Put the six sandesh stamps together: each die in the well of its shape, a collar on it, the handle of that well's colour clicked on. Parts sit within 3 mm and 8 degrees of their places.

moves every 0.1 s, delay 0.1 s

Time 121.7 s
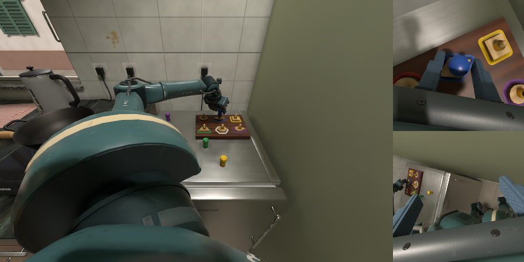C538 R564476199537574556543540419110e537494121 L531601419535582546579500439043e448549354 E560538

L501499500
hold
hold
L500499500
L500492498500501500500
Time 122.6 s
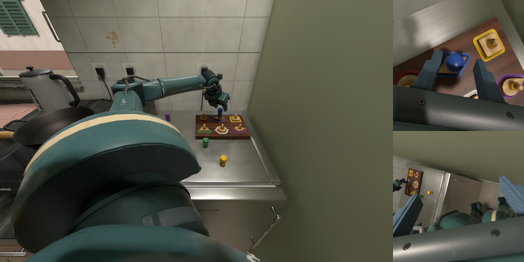C538 R564476199537574556543540419110e537494121 L531596417536582544577500436046e447547353 E560538

L493486445496522504500
L493497441496522505500
L493505440497523505500
L492510440497523505500
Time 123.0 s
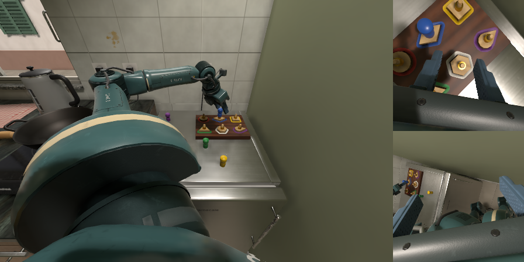C538 R564476199537574556543540419110e537494121 L528587394542587527553501415046e436540349 E560538

L492513440497522505500
L492515441498522506500
L492517442498522506500e490495493
L492519444498522506500e495498496
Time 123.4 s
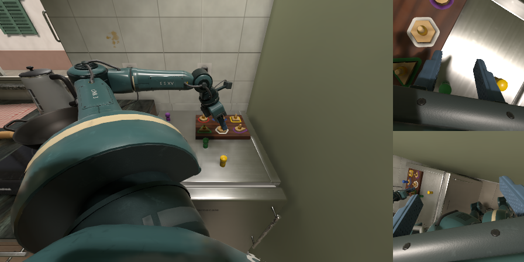C538 R564476199537574556543540419110e537494121 L525591369541590511523501403046e430534344 E560538

L493520448499521505500e497500498
L494519457500518505500
L497516470500513503500
L499511483499507502500
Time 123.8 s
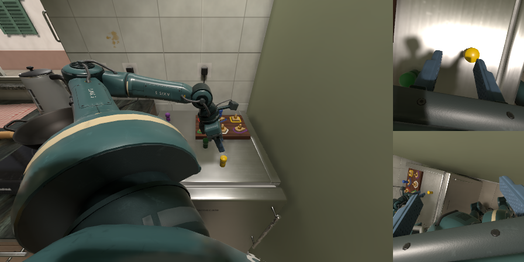C538 R564476199537574556543540419110e537494121 L522599348536593498493501400046e428534343 E560538

L500505493499503501500
hold
hold
hold
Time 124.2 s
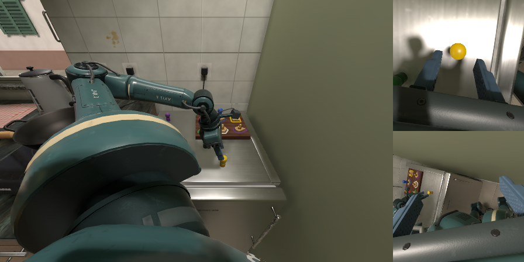C538 R564476199537574556543540419110e537494121 L521602343534594495486500401046e429535344 E560538

L503507500
L506515500
L508521499
L508522499
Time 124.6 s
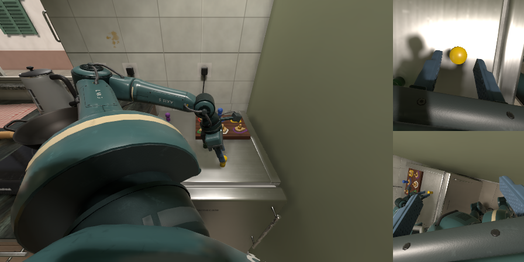C538 R564476199537574556543540419110e537494121 L523606343534594495486500401046e431536345 E560538

L506517499
L504512500
hold
hold
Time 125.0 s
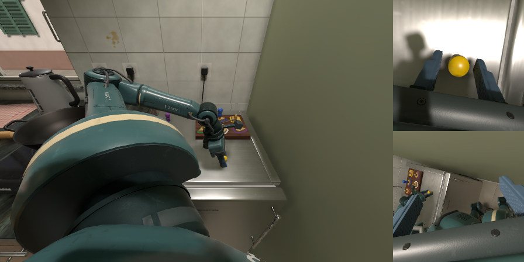C538 R564476199537574556543540419110e537494121 L525612343534594495486500401046e434539347 E560538

L500500500
hold
L500500500500500500460
L500500500500500500460
L500500500500500500460
L500500500500500500464
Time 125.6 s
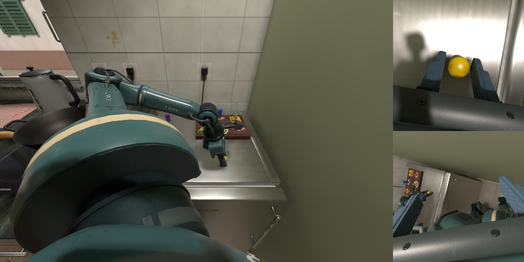C538 R564476199537574556543540419110e537494121 L525613343534594495486500401032e435539348 E560538

hold
hold
L500499501
L503493508500498500500
L507486519500495500500
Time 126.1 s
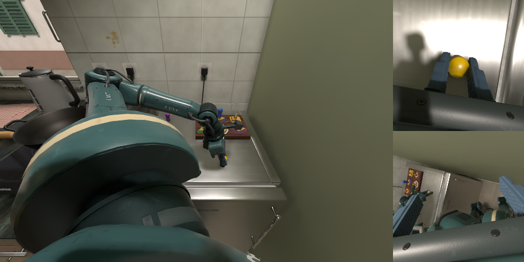C538 R564476199537574556543540419110e537494121 L525612343534594495486500401025e435539348 E560538

L512482533500489500500
L515482545500485500500
L517485551500482500500
L518487552500481500500
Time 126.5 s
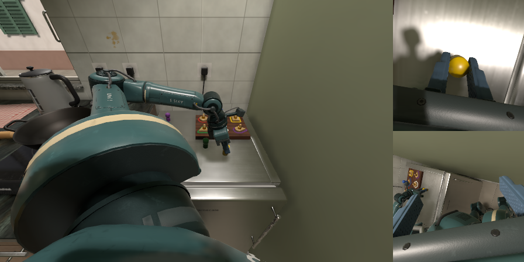C538 R564476199537574556543540419110e537494121 L530606356534594500500500400025e437541349 E560538

L518488552501481500500
L518488552501482500500
L518489552500482500500
L518490552500481499500
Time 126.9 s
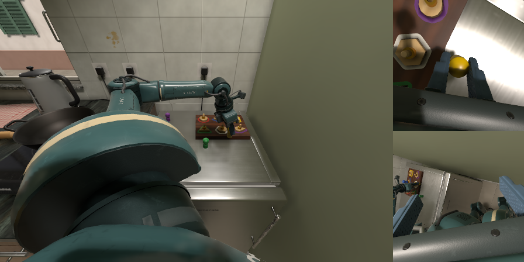C538 R564476199537574556543540419110e537494121 L537601378533594509527500404025e447547353 E560538

L518491552501481499500
L517492552501482500500
L516493550501483500500
L515495546501484500500e541500504
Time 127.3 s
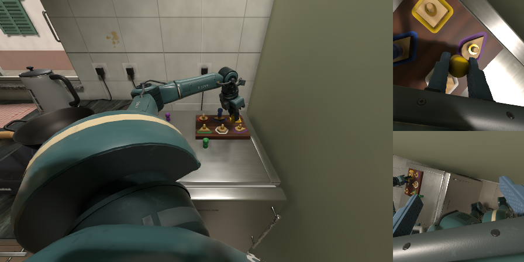C538 R564476199537574556543540419110e537494121 L545597400530594516551499414025e462553357 E560538

L511497535501487500500
L508499524501492500500
L504501512501496500500
hold
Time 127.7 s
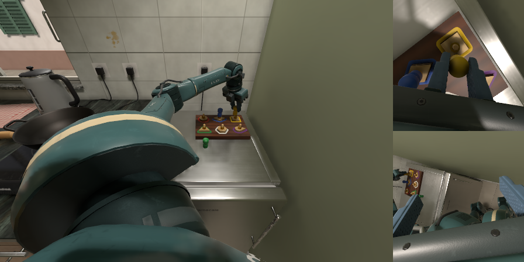C538 R564476199537574556543540419110e537494121 L550595415526594522566499425025e476553358 E560538

hold
hold
L504501505501500501500
L508502509
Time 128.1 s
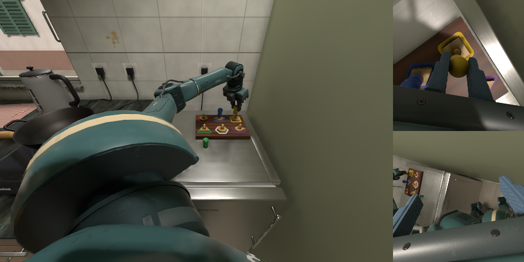C538 R564476199537574556543540419110e537494121 L550596416526594523567499426025e477553357 E560538

L508503507
L503504503
L500506500
L499508500
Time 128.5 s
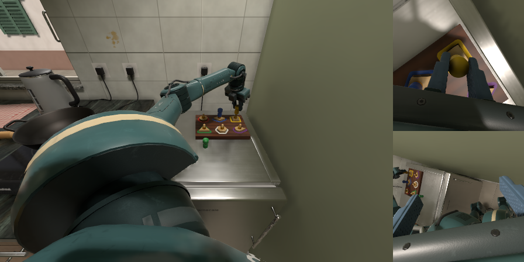C538 R564476199537574556543540419110e537494121 L553597418525594523567500426025e482553357 E560538

L500511500
L500514500
L500515500
L499513500
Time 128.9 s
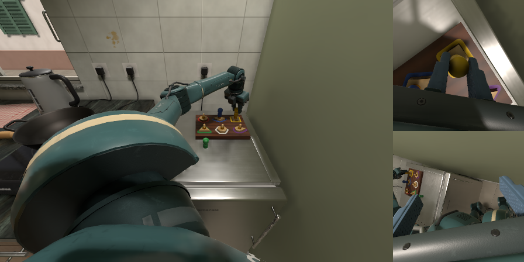C538 R564476199537574556543540419110e537494121 L553601418525594524567500426025e482554357 E560538

L499514500
hold
L500507500
L500501500
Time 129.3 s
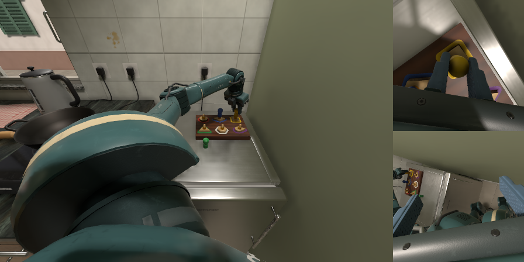C538 R564476199537574556543540419110e538494122 L553601419527593525567500426025e481555357 E560538

L500500500
hold
hold
L500500500500500501521
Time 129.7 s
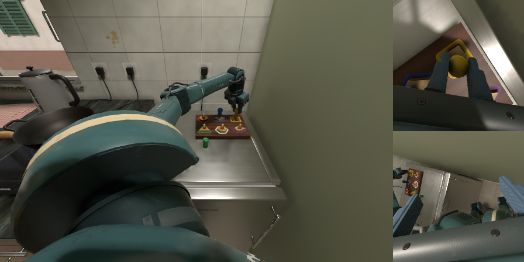C538 R564476199537574556543540419110e537494121 L553601418525594524567500426025e482554357 E560538

hold
hold
hold
hold
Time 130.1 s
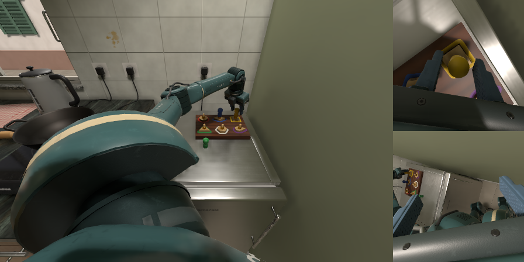C538 R564476199537574556543540419110e537494121 L553601418525594524567501426046e482554357 E560538

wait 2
L500499500
L498493499
L495483498500499500500
L485474495499496500500
L471471491498493501500
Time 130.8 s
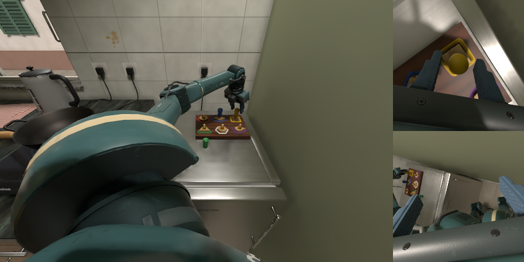C538 R564476199537574556543540419110e537494121 L552598418524594524568501426046e481553357 E560538

L458475487498491502500
L451484485498490502500
L448492483497489501500
L448497483497490501500
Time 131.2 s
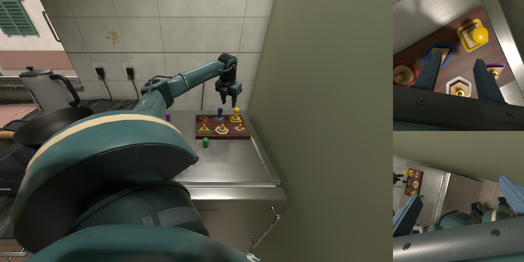C538 R564476199537574556543540419110e537494121 L537588413520595525576501435046e465549357 E560538

L448500483497490502500
L447503482497490502500
L447505482497490501500
L447506483497490501500
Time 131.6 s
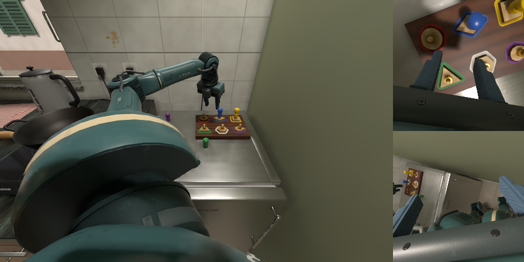C538 R564476199537574556543540419110e537494121 L518587407515596524584501445046e444544352 E560538

L448507483497490501500
L449509483497490501500e465480474
L448510483497490501500e467480471
L448511483498490501500e470482470
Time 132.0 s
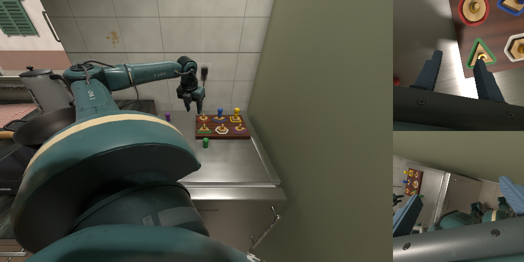C538 R564476199537574556543540419110e537494121 L493590399510597522592500460046e427534342 E560538

L449512483498490501500e474482470
L450512483497490501500e477484470
L451513484497490501500e480489472
L454514485497491501500
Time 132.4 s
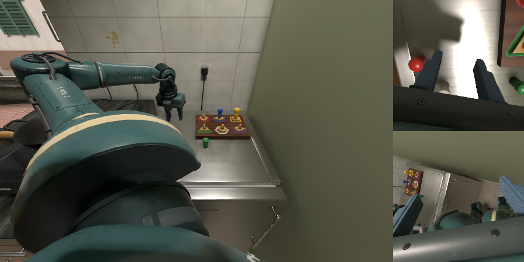C538 R564476199537574556543540419110e537494121 L471595391505598520597500474046e415527329 E560538

L462514488498492500500
L473512492499494500500
L485507496499497500500
hold
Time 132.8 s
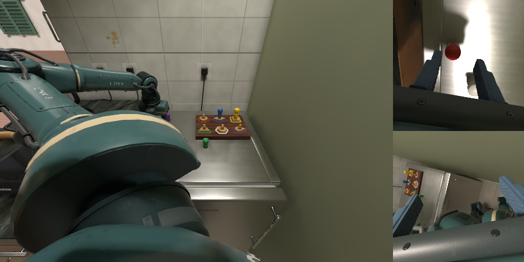C538 R564476199537574556543540419110e538494121 L455601386503598518599500486046e409524320 E560538

hold
hold
hold
L500508502
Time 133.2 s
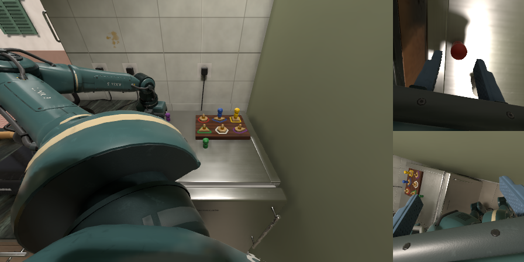C538 R564476199537574556543540419110e537494121 L453601386503598517599500486046e409524319 E560538

L500517503
L501523504
L501523504
L500518503
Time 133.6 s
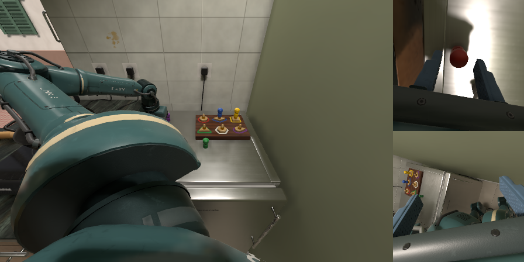C538 R564476199537574556543540419110e537494121 L454607387503598517599500486046e410525322 E560538

L500512502
L500506501
hold
hold
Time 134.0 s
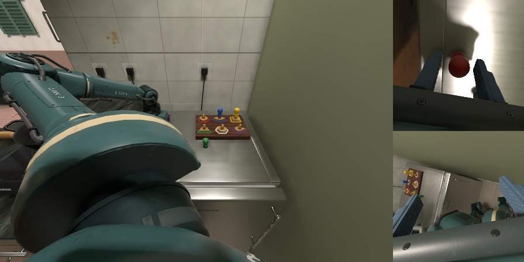C538 R564476199537574556543540419110e537494121 L454613388503598517599500486046e412526324 E560538

hold
L500500500500500500460
L500500500500500500460
L500500500500500500460
L500500500500500500465
hold
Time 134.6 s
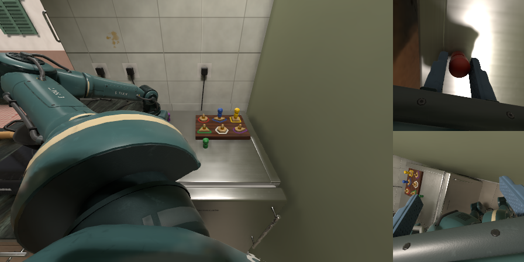C538 R564476199537574556543540419110e537494121 L454613388503598517599500486027e412526324 E560538

hold
L504496502
L511489505
L522483511e507505511
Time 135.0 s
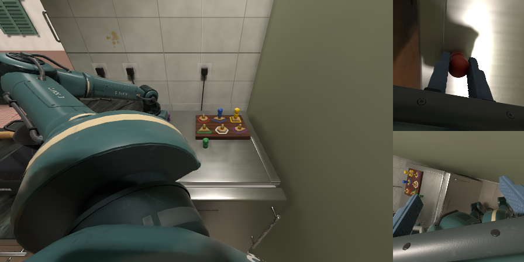C538 R564476199537574556543540419110e538494121 L454613388503598517599500486025e412526324 E560538

L534481517e513511520
L542482521e519515527
L545484523
L546485524
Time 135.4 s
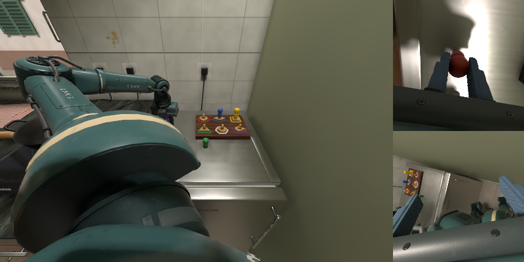C538 R564476199537574556543540419110e537494121 L467605394503599517599500486025e417530332 E560538

L546487523
L546488523
L546490523
L545491523
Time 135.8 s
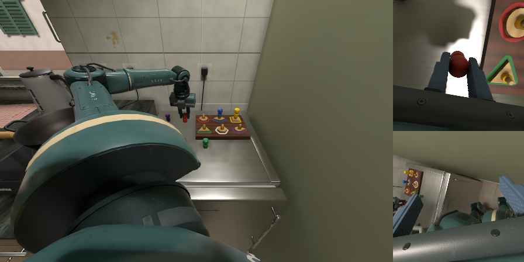C538 R564476199537574556543540419110e538494121 L486600404502599517599500486025e430537344 E560538

L542492522
L535494518
L525498512
L515500507
